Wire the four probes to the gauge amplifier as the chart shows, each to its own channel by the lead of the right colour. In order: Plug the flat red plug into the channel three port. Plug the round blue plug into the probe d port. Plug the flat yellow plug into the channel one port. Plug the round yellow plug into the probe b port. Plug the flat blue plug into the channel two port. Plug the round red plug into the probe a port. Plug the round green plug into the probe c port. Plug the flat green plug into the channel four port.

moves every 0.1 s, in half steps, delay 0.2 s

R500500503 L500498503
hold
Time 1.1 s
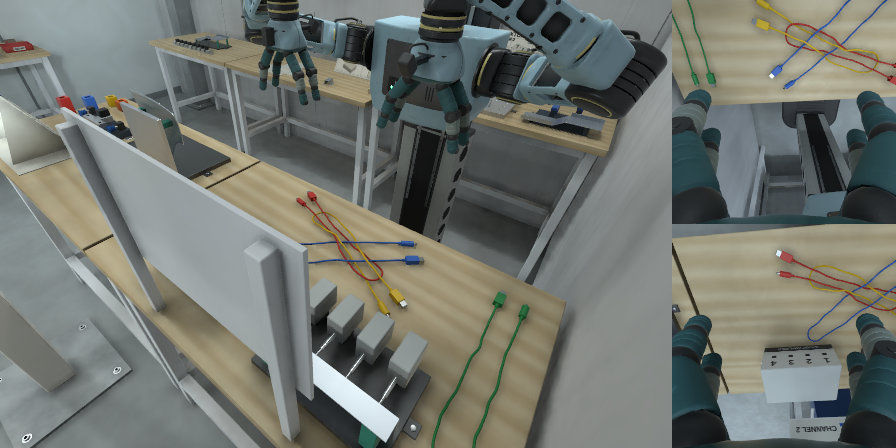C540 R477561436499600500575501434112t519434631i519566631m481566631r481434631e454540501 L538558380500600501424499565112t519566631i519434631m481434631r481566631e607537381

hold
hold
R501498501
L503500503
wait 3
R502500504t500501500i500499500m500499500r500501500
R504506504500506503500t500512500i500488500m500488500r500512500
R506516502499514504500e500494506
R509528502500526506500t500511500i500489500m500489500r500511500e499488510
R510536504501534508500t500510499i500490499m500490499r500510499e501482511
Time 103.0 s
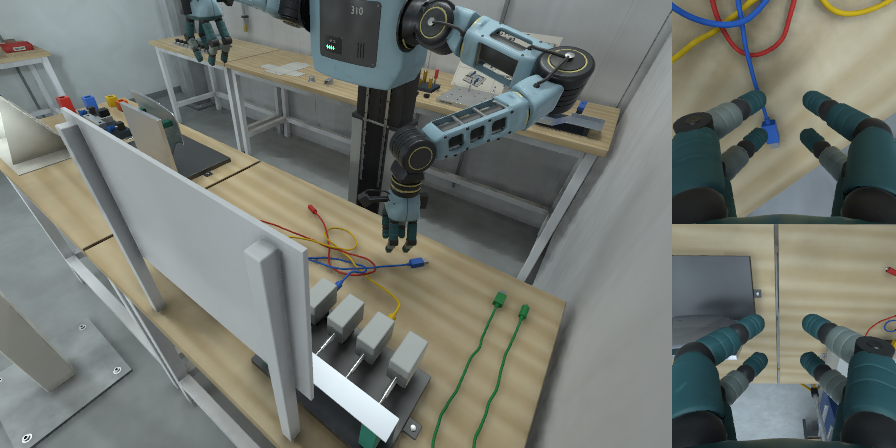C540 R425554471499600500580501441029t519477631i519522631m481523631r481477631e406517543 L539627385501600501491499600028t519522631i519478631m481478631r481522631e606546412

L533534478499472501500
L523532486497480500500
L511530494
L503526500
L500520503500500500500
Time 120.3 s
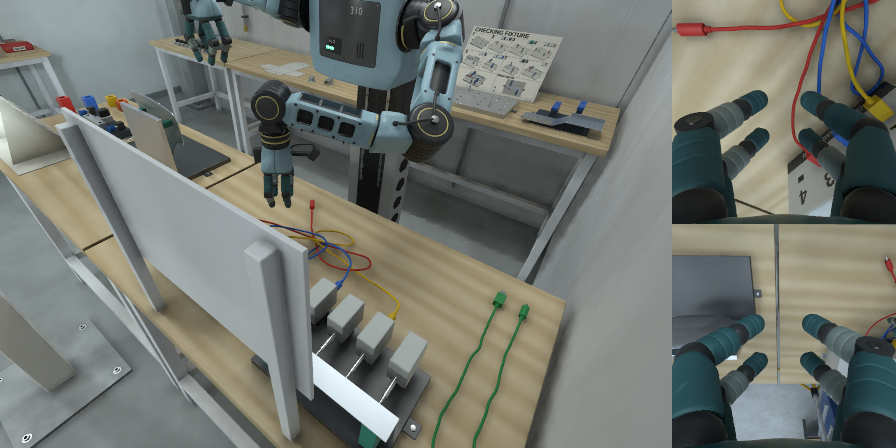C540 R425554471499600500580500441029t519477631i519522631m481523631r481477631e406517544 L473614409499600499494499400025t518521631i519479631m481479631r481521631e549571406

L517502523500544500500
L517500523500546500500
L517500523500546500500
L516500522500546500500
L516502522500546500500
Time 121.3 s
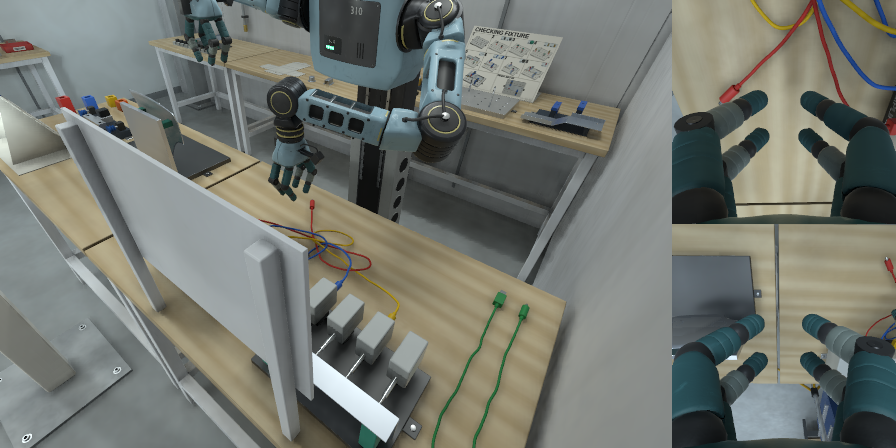C540 R425554471499600500580500441029t519477631i519522631m481523631r481477631e406517544 L479615419499600499432499427025t518521631i519479631m481479631r481521631e554570404

L521508524503544500500
L520512523503544500500
L520516523500546500500
L520520523500546500500
L520522523500546500500
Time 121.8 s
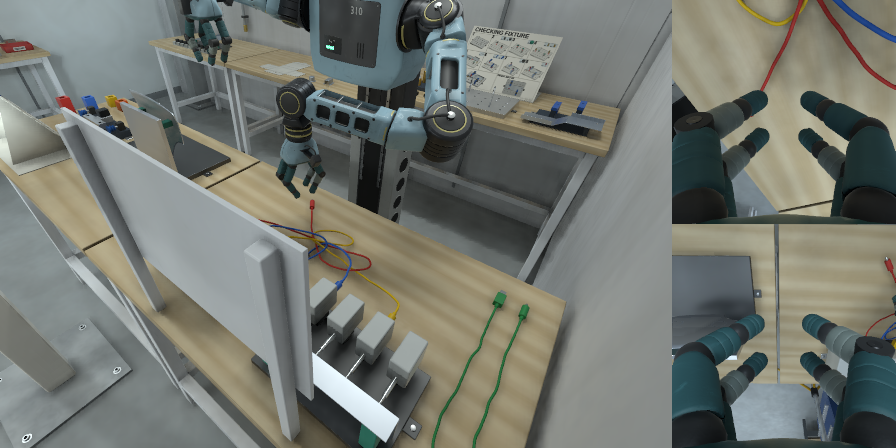C540 R425554471499600500580500441029t519477631i519522631m481523631r481477631e406517544 L483617424499600500411499454025t518521631i519479631m481479631r481521631e557569404

L521524521500544500500
L518524519500542500500
L515526516500538500500
L512526513500530500500
L510524509500520500500
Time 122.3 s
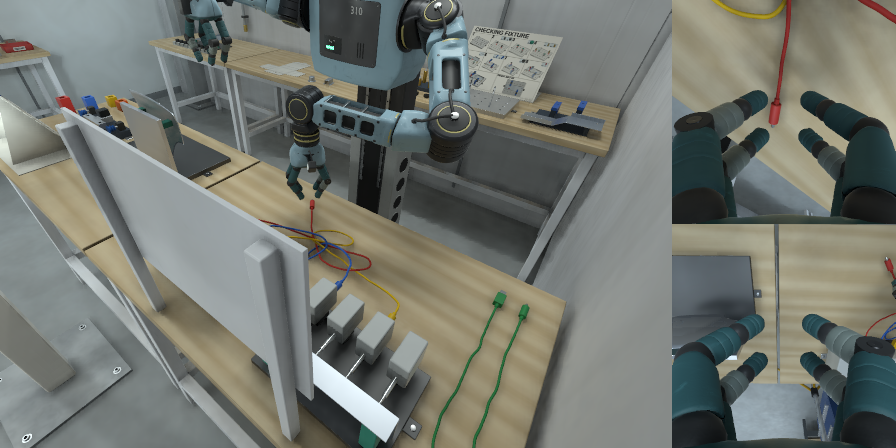C540 R425554471499600500580500441029t519477631i519522631m481523631r481477631e406517544 L487623428499600500401499486025t518521631i519479631m481479631r481521631e560570404

L507516507500512500500
hold
hold
hold
L500516500
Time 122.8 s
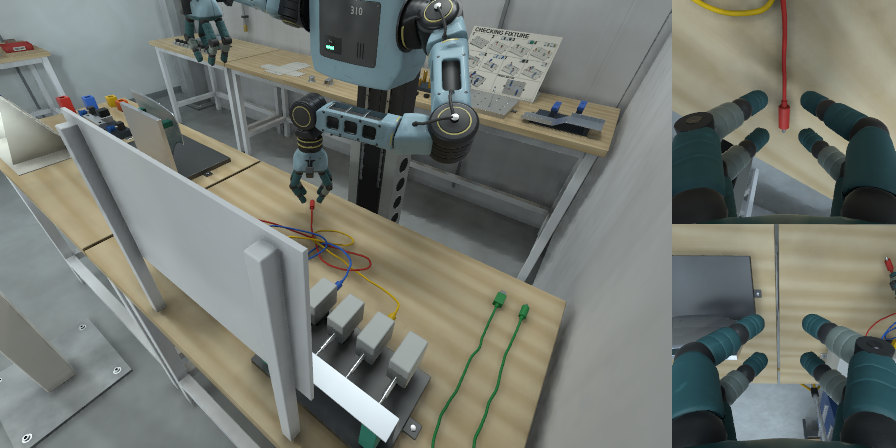C540 R425554471499600500580500441029t519477631i519522631m481523631r481477631e406517544 L488626429499600500400499496025t518521631i519479631m481479631r481521631e560570404

L501530501
L501540501
L502538504500502500500
L502536504
L500532503
L500526503
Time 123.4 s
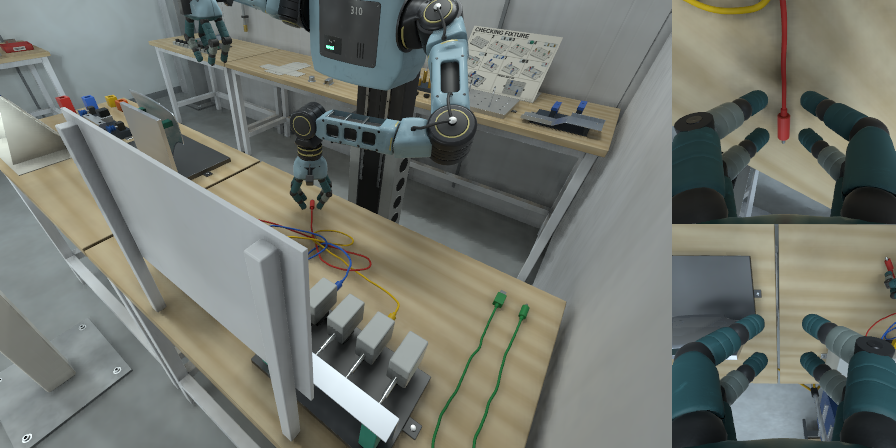C540 R425554471499600500580500441029t519477631i519522631m481523631r481477631e406517544 L488633429500600500400500496025t518521631i519479631m481479631r481521631e560572405

L501520501
L501512501
L503508500
hold
L503504500
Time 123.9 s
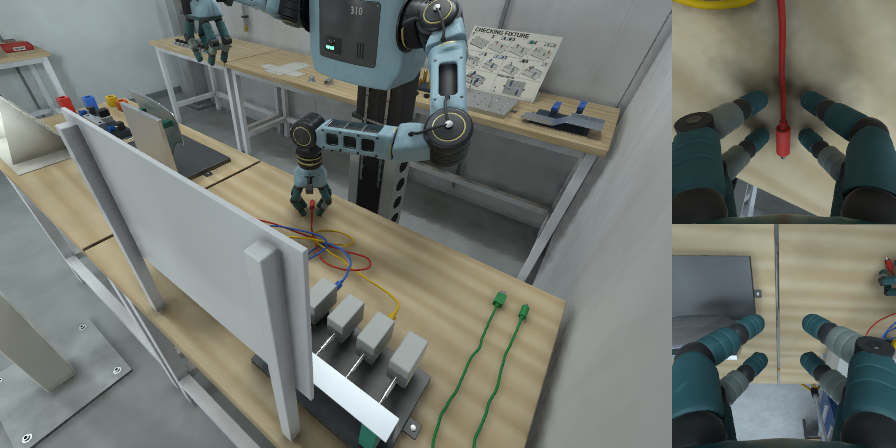C540 R425554471499600500580500441029t519477631i519522631m481523631r481477631e406517544 L488637429499600500400499496025t518520631i519479631m481479631r481521631e560574406

Lt501501500
hold
hold
Lt500496500i500504500m500504500r500496500
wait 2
Lt500495500i500504500m500505500r500496500
Li500504500r500496500
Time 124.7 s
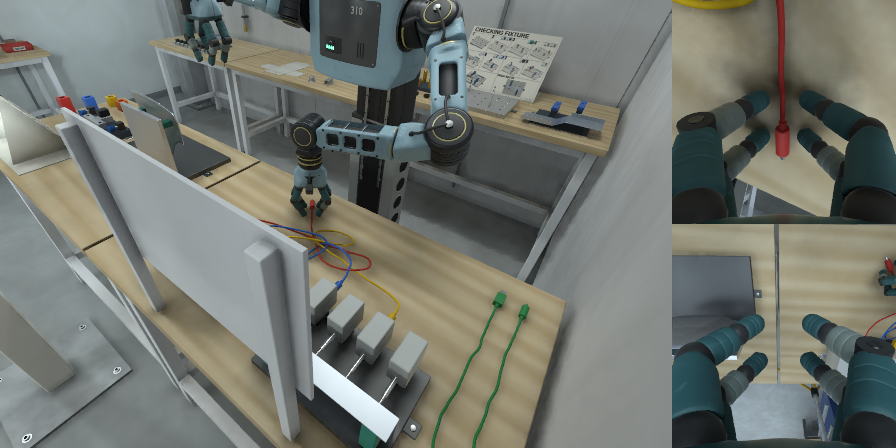C540 R425554472499600500580500441029t519477631i519522631m481523631r481477631e406517543 L488637429499600500400499496018t519517631i519483631m481481631r481518631e560574406

Lt500495500m500505500r500496500
Lt500495500i500504500m500505500r500496500
Lt500495500i500504500m500505500r500496500
Li500504500m500505500r500496500
Lm500505500r500496500
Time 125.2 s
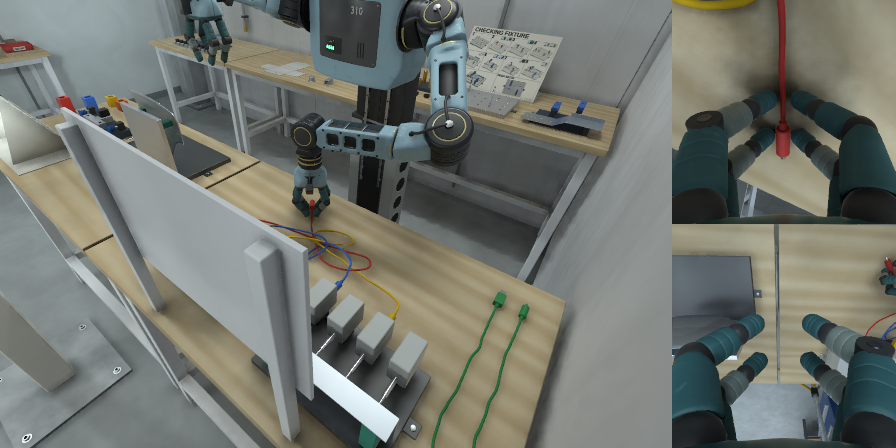C540 R425554472499600500580500441029t519477631i519522631m481523631r481477631e406517543 L488637429499600500400499497006t519510631i519488631m481485631r481513631e560574406

Lt500497499i500504499m500506498r500495498
Lt500489495i500515493m500518492r500483492
L500504500t500487493i500519490m500522489r500479489
L500502500t500490495i500516492m500518492r500483492
Lt500489494i500517491m500519491r500481491
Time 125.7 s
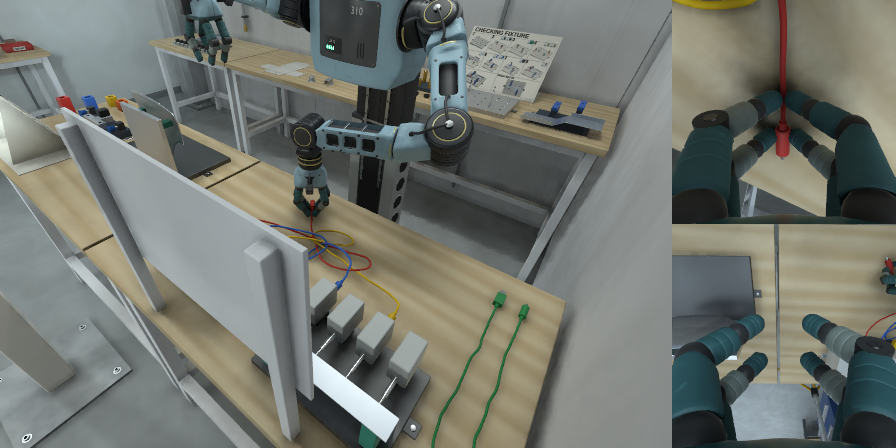C540 R425554471499600500580500441029t519477631i519522631m481523631r481477631e406517543 L488638429499600501400500496000t519508630i519491630m481487630r481511630e560574406

Lt500487494i500519490m500521490r500480490
Lm500522490r500479490
Lt500486493i500520489m500523489r500478489
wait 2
L503496500m500522489r500479489
L503490500i500519490
L501480501t500487494
L501472501500498500500
L505466497500494500500
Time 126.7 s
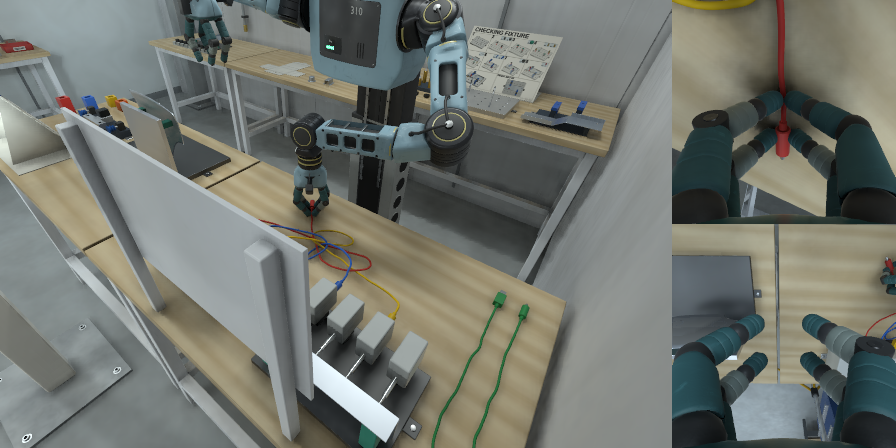C540 R425554471499600500580500441029t519477631i519522631m481523631r481477631e406517543 L488637429499600500400499496000t519508630i519492630m481487630r481511630e560573406

L511464488500486500500m500522490r500479490
L513460482500478500500
L518460476500470500500m500521490
L521460473500466500500r500479490
L525462472500462500500t500488494i500518491m500520490r500480490
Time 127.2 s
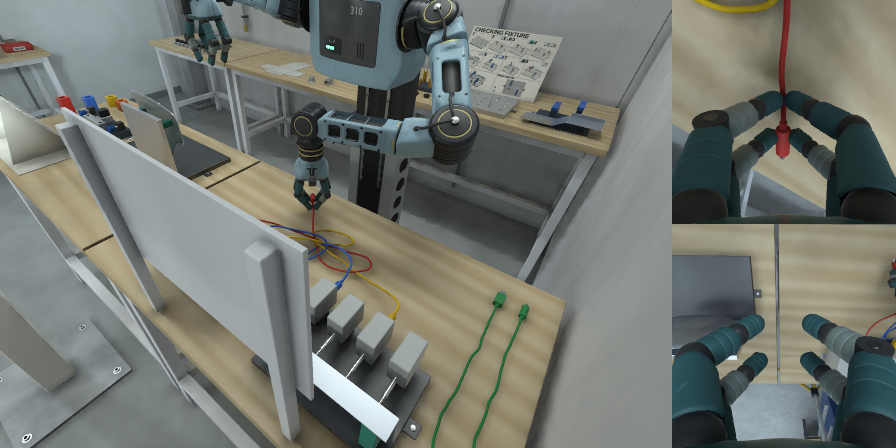C540 R425554472499600500580500441029t519477631i519522631m481523631r481477631e406517544 L489629427499600500401499487000t519508630i519492630m481488631r481511631e563571404

L528466469500460500500
L530470466500458500500m500519491
L533474463500456500500i500517492r500481491
L534478461500456500500
L536480460500456500500
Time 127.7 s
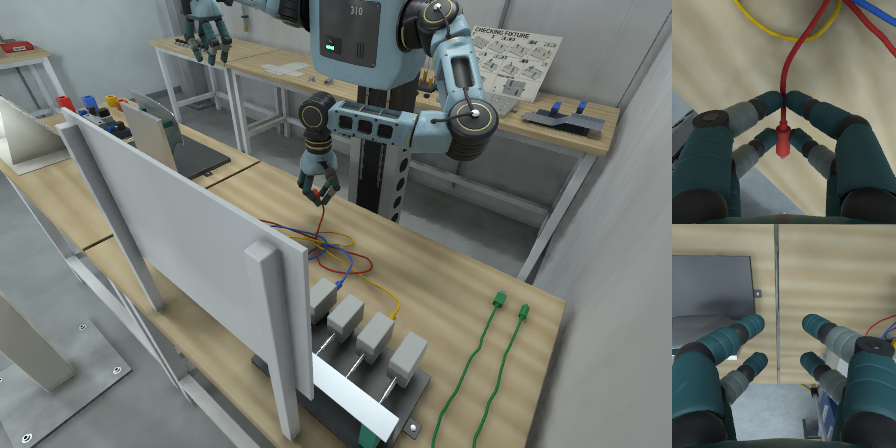C540 R425554471499600500580500441029t519477631i519522631m481523631r481477631e406517544 L495621419499600500410499456000t519508630i519491630m481488631r481511631e570567403

L539482459500458500500
L539484459501458499500
L537484458500458497500
L537486458499458499500
L538488454499458499500t500489495
